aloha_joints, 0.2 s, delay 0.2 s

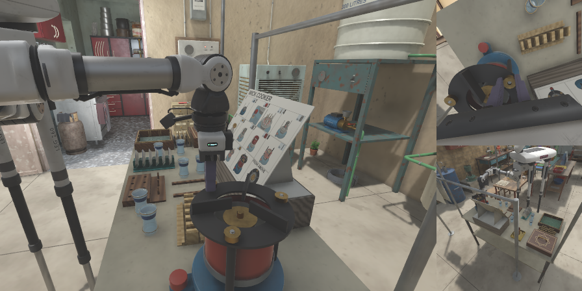R joints 50 103 -89 97 -77 89 25, 764 -6 231, 0 0 -100, -37 93 0, 24. Torso joints 688. Base. Camera 885 -406 471, -24 91 -35, 97 26 2
[0.872, 1.791, -1.551, 1.688, -1.351, 1.561, 0.440, 0.22, 0.688, 0.000, 0.000, 0.000]

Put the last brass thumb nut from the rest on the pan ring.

[0.862, 1.854, -1.619, 1.684, -1.296, 1.493, 1.392, 0.00, 0.687, 0.000, 0.000, 0.000]
